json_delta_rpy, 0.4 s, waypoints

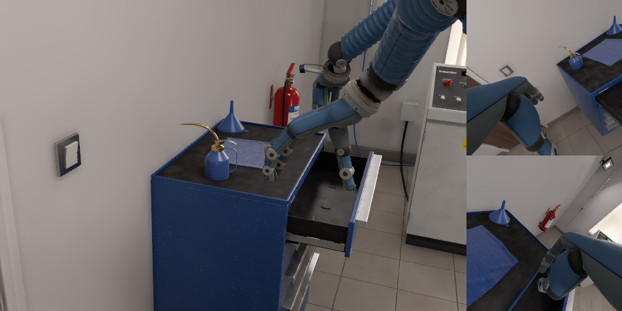R 683 -742 274, -1 -1 -100, 27 -96 1, 15, tips 27 55 196, 37 94 198, 7 97 199, -22 99 194. L 592 -100 338, 0 0 -100, -100 0 0, 154, tips 26 17 196, 37 -167 198, 7 -168 200, -22 -169 194. Camera 411 1042 840, 30 -88 -37, -94 -33 4

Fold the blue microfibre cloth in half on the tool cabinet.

{"right": {"position": {"x": 55.8, "y": -14.7, "z": -12.9}, "rotation": {"roll": -0.8, "pitch": -0.7, "yaw": -11.9}, "grip": 0.13, "thumb": {"thumb_x": 0.0, "thumb_y": -3.0, "thumb_z": 2.0}, "index": {"index_x": 0.0, "index_y": 3.8, "index_z": 0.7}, "middle": {"middle_x": 0.0, "middle_y": 1.5, "middle_z": 0.3}, "ring": {"ring_x": 0.0, "ring_y": -0.1, "ring_z": 0.0}}, "left": {"position": {"x": 0.4, "y": 0.4, "z": 0.0}, "rotation": {"roll": 0.0, "pitch": 0.1, "yaw": 0.0}}}
